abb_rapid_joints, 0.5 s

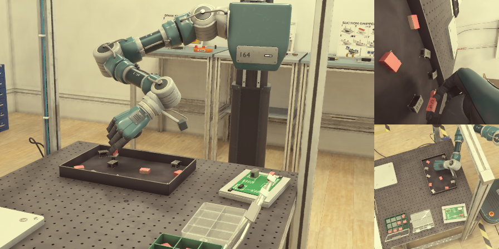R joints 38 64 -65 119 10 -94 52, 458 -354 798, -11 -63 -77, 98 -17 1, 10, tips 15 27 124, 15 62 125, 7 44 64, -10 41 58, -22 40 53. Torso joints 647. Base. Camera 1631 70 1205, -95 -17 -26, -19 98 3
MoveAbsJ [38.1,63.7,-65.3,119.2,9.5,-94.4,51.9], vmax, fine, tool0;
g_MoveTo 10.4;
Set_thumb [14.8,27.3,123.8];
Set_index [15.4,61.8,125.1];
Set_middle [7.0,43.6,64.5];
Set_ring [-10.1,40.5,57.5];
Set_little [-21.6,40.5,52.7];
Set_torso [646.9];
Set_base [0.0,0.0,0.0];

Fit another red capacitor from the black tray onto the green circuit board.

MoveAbsJ [38.4,54.4,-57.9,122.8,20.9,-91.9,65.1], vmax, fine, tool0;
g_MoveTo 0.0;
Set_thumb [20.0,65.3,106.4];
Set_index [23.4,24.4,104.9];
Set_middle [6.9,44.1,63.6];
Set_ring [-9.9,41.8,56.3];
Set_little [-21.6,41.7,50.7];
Set_base [0.1,0.0,0.0];
